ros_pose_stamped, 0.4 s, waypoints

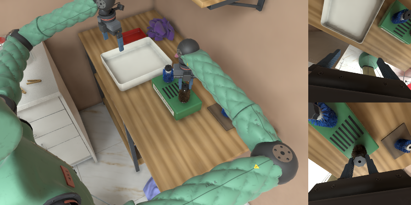R 767 61 170, 0 -1 -100, 72 -69 1, 34. L 631 393 313, 0 0 -100, 0 -100 0, 110. Camera 191 -406 974, 40 48 -78, 74 -67 -4
right_pose: {position: {x: 0.7672, y: 0.0613, z: 0.1702}, orientation: {x: 0.920, y: 0.392, z: -0.001, w: 0.003}}
right_gripper: {position: 0.0343}
left_pose: {position: {x: 0.6310, y: 0.3925, z: 0.3127}, orientation: {x: 1.000, y: 0.000, z: -0.001, w: 0.001}}
left_gripper: {position: 0.1100}

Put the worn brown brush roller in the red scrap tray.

right_pose: {position: {x: 0.7668, y: 0.0622, z: 0.1717}, orientation: {x: 0.920, y: 0.392, z: -0.001, w: 0.004}}
right_gripper: {position: 0.0317}
left_pose: {position: {x: 0.6310, y: 0.3926, z: 0.3127}, orientation: {x: 1.000, y: 0.000, z: -0.001, w: 0.000}}
